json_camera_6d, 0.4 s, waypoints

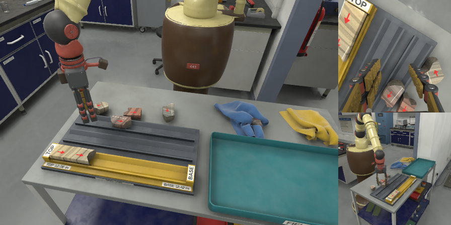R -275 -5 705, -3 75 66, -38 -62 69, 56. Base. Camera 583, 3 -74 -67
{"arm": {"position": [-0.275, -0.005, 0.705], "rotation": [-0.925, 0.232, -0.302, -0.380, -0.620, 0.686], "gripper": 0.056}, "base": [0.000, 0.000, 0.000]}

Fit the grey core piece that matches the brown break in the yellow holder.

{"arm": {"position": [-0.276, -0.077, 0.798], "rotation": [-0.645, 0.497, -0.580, -0.764, -0.447, 0.466], "gripper": 0.056}, "base": [0.000, 0.000, 0.000]}
